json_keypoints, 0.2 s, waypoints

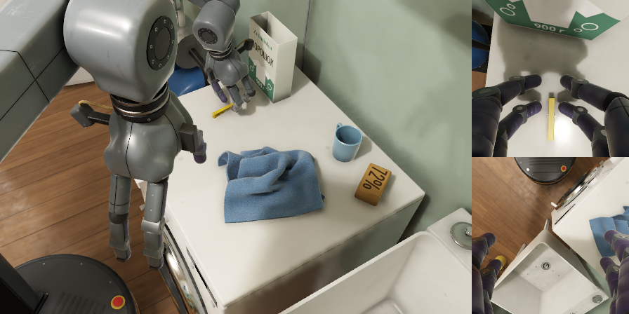R 534 34 361, 0 0 -100, 0 100 0, 151, tips 22 -87 176, 22 87 176, -22 87 176, -22 -87 176. L 475 599 28, 13 19 -97, 81 -58 0, 25, tips 22 22 176, 22 -22 175, -22 -22 175, -22 22 175. Camera 718 -263 861, -17 61 -77, 96 27 0
{"right": {"points": [533.6, 34.2, 481.3, 533.6, -51.5, 361.3, 533.8, 119.8, 361.3], "thumb": [22.1, -87.4, 176.0], "index": [22.1, 87.2, 176.1], "middle": [-22.1, 87.2, 176.1], "ring": [-22.1, -87.2, 176.1]}, "left": {"points": [459.7, 576.7, 144.4, 493.8, 585.8, 27.5, 457.0, 612.1, 27.6], "thumb": [22.1, 22.5, 175.9], "index": [22.1, -22.0, 175.4], "middle": [-22.1, -22.0, 175.4], "ring": [-22.1, 22.0, 175.4]}}

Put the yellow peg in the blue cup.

{"left": {"points": [459.9, 576.8, 140.1, 494.0, 585.9, 23.2, 457.0, 612.4, 23.3], "thumb": [22.1, 22.7, 176.0], "index": [22.1, -22.4, 175.6], "middle": [-22.1, -22.4, 175.6], "ring": [-22.1, 22.5, 175.6]}}
